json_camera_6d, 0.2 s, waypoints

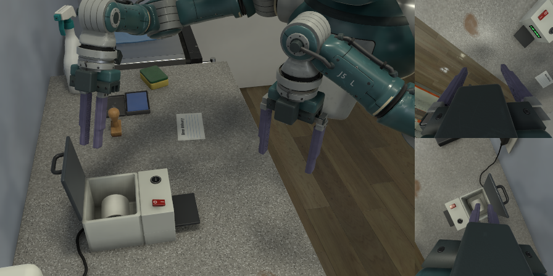R -219 4 793, -14 95 28, -95 -21 24, 17. L 140 32 745, 0 78 63, -83 -36 44, 80. Camera 1647, 0 -78 -63
{"right": {"position": [-0.219, 0.004, 0.793], "rotation": [-0.288, 0.232, -0.929, -0.947, -0.212, 0.241], "gripper": 0.017}, "left": {"position": [0.140, 0.032, 0.745], "rotation": [-0.564, 0.516, -0.645, -0.826, -0.355, 0.438], "gripper": 0.080}}

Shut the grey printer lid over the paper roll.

{"right": {"position": [-0.229, -0.002, 0.789], "rotation": [-0.165, 0.231, -0.959, -0.980, -0.146, 0.133], "gripper": 0.017}, "left": {"position": [0.140, 0.032, 0.745], "rotation": [-0.564, 0.516, -0.645, -0.826, -0.355, 0.438], "gripper": 0.080}}
